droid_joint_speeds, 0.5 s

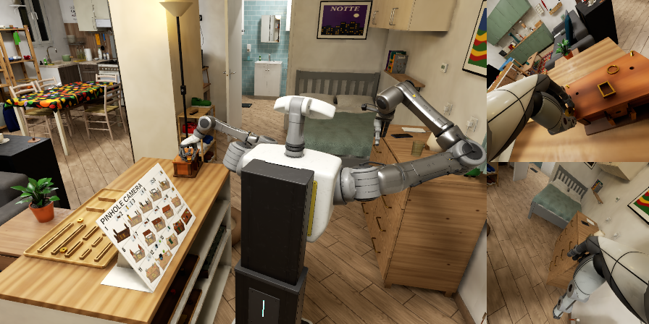R joints 76 71 -30 111 -102 102 -129, 546 -239 327, 0 0 -100, 100 0 0, 104, tips 9 -10 133, 25 112 135, 7 113 135, -11 113 131. L joints 75 13 92 101 -92 -74 25, 355 671 120, 1 -1 -100, 53 -85 2, 16, tips 16 -35 134, 26 -68 136, 6 -67 135, -11 -44 67. Torso joints 696. Base. Camera -877 -261 808, 81 40 -42, 44 -90 0

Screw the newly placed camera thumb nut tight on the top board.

[0.00, 0.00, 0.00, 0.00, 0.00, 0.00, 0.00, 0.00, 0.000, 0.000, 0.000, 0.000, 0.000, 0.000, 0.000, 0.000, 0.000, 0.000, 0.000, 0.000, 0.12, 0.27, 0.06, 0.38, 1.08, -0.39, -2.37, 0.98, 0.000, 0.000, 0.000, 0.000, 0.000, 0.000, 0.000, 0.000, 0.000, 0.000, -0.002, -0.008, 0.000, 0.000, 0.000, 0.000]
